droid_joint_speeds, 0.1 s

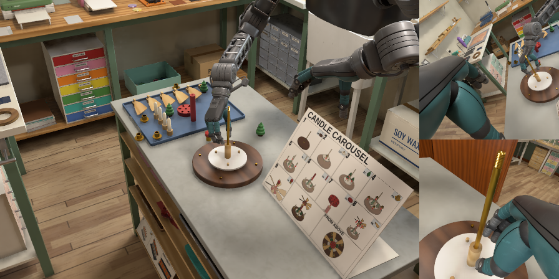R joints 4 34 -42 103 35 -40 19, 416 -63 112, -11 33 -94, 90 43 5, 35, tips 15 22 125, 24 72 126, 6 72 125, -10 41 63. L joints 43 103 -48 120 137 -53 -62, 401 344 461, 7 -16 -98, -40 90 -18, 96, tips 15 12 123, 21 -106 124, 4 -106 125, -13 -107 122. Torso joints 686. Base. Camera 1013 968 956, -38 -72 -58, -88 47 -1

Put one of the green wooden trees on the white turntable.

[-0.44, 0.64, 0.18, 0.49, -0.08, 0.11, 0.00, 0.55, 0.000, 0.000, 0.000, 0.000, 0.000, 0.000, 0.000, 0.000, 0.000, 0.000, 0.000, 0.000, 0.00, 0.01, 0.00, 0.00, 0.00, 0.00, 0.00, 0.00, 0.000, 0.000, 0.000, 0.000, 0.000, 0.000, 0.000, 0.000, 0.000, 0.000, 0.000, 0.000, 0.000, 0.000, 0.000, 0.00]
